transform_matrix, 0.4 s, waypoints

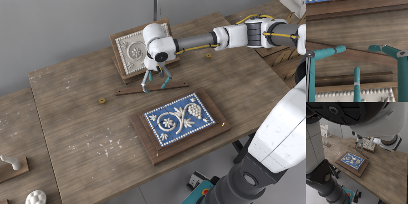R 546 -94 38, 0 0 -100, 80 60 0, 65, tips 0 -39 200, 34 19 200, -34 20 199. Base. Camera 26 398 997, 40 -37 -84, -68 -73 0
matrix: -0.601 0.799 0.002 0.546 0.799 0.601 0.001 -0.094 0.000 0.002 -1.000 0.038; gripper: 0.065; thumb: 0.000 -0.039 0.200; index: 0.034 0.019 0.200; middle: -0.034 0.020 0.199
base: 0.000 0.000 0.000

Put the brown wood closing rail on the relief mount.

matrix: -0.905 0.426 0.000 0.547 0.426 0.905 0.002 -0.094 0.001 0.002 -1.000 0.041; gripper: 0.066; index: 0.034 0.020 0.200
